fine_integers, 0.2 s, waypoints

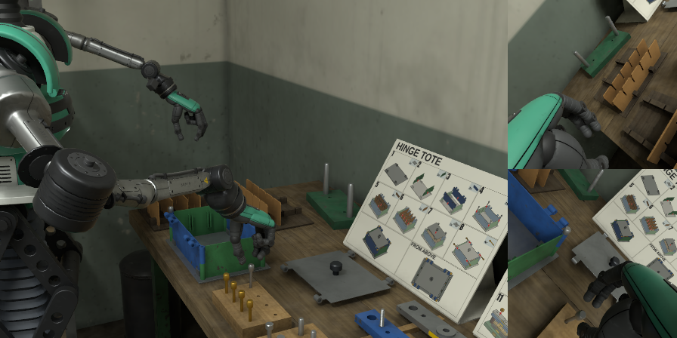R 455 -174 98, 0 0 -100, 89 45 0, 26, tips 15 26 124, 23 68 125, 6 67 125, -10 41 66, -22 39 60. L 404 443 202, 0 0 -100, -97 22 0, 31, tips 15 -24 124, 23 -70 125, 6 -70 125, -10 -40 66, -21 -39 59. Base. Camera 208 -1320 664, 21 93 -31, 98 -22 0
45465,-17393,9761,16410,26780,-6,2628,1472,2617,12367,2329,6752,12506,636,6739,12486,-1007,4050,6628,-2157,3885,5973,40370,44347,20200,19564,-24579,11,3093,1472,-2382,12443,2345,-6972,12525,577,-6979,12542,-972,-4011,6592,-2131,-3856,5895,0,0,0

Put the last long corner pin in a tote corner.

45515,-17296,8331,16427,26814,-7,2629,1461,2606,12367,2327,6757,12504,635,6745,12483,-1011,4055,6628,-2133,3879,5978,40381,44346,20184,19561,-24579,10,3061,1477,-2392,12444,2329,-6924,12533,575,-6985,12539,-976,-4065,6573,-2109,-3859,5906,2,1,0
